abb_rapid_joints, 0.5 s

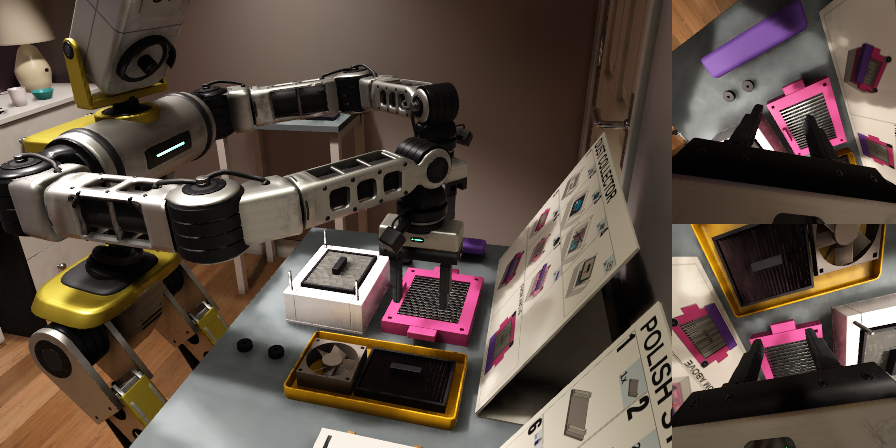R joints 91 8 -89 60 -89 92 -39, 540 -26 887, 0 0 -100, -100 -1 0, 58. L joints 94 33 -87 81 -88 96 101, 515 165 920, 0 0 -100, 79 -61 0, 57. Torso joints 325. Base. Camera 710 -734 1351, -35 83 -43, 93 36 -6
T_ROB_R: MoveAbsJ [91.4,7.5,-89.0,59.6,-89.2,91.6,-38.7], vmax, fine, tool0;
T_ROB_R: g_MoveTo 58.3;
T_ROB_L: MoveAbsJ [93.9,32.6,-86.6,80.8,-87.5,96.0,100.8], vmax, fine, tool0;
T_ROB_L: g_MoveTo 57.5;
Set_torso [325.4];
Set_base [0.0,0.0,0.0];

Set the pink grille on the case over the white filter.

T_ROB_R: MoveAbsJ [89.4,7.6,-90.0,59.7,-90.3,89.6,-38.6], vmax, fine, tool0;
T_ROB_L: MoveAbsJ [92.8,30.8,-87.2,74.6,-88.6,94.7,117.9], vmax, fine, tool0;
Set_base [-0.1,0.0,0.0];
